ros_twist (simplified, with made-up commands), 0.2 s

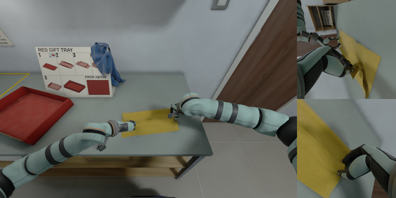R 526 -136 803, -13 0 -99, 98 14 -13, 25, tips 13 21 105, 18 58 106, 3 58 105. L 479 91 818, 73 0 -68, -2 100 -2, 0, tips 13 -32 104, 17 -39 104, 6 -39 105. Base. Head 0 36. Camera 177 0 1316, 68 0 -73, 0 -100 0

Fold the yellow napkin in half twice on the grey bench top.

right_twist: {linear: {x: -0.043, y: -0.001, z: 0.003}, angular: {x: 0.01, y: 0.17, z: 0.00}}
right_gripper: {position: 0.025}
right_thumb: {thumb_x: 0.000, thumb_y: 0.000, thumb_z: 0.000}
right_index: {index_x: 0.000, index_y: 0.000, index_z: 0.000}
right_middle: {middle_x: 0.000, middle_y: 0.000, middle_z: 0.000}
left_twist: {linear: {x: -0.018, y: 0.001, z: -0.012}, angular: {x: 0.00, y: 0.00, z: 0.00}}
left_gripper: {position: 0.000}
left_thumb: {thumb_x: 0.000, thumb_y: 0.000, thumb_z: 0.000}
left_index: {index_x: 0.000, index_y: 0.000, index_z: 0.000}
left_middle: {middle_x: 0.000, middle_y: 0.000, middle_z: 0.000}
cmd_vel: {linear: {x: 0.000, y: 0.000}, angular: {z: 0.00}}
head: {pan: 0.00, tilt: 0.00}
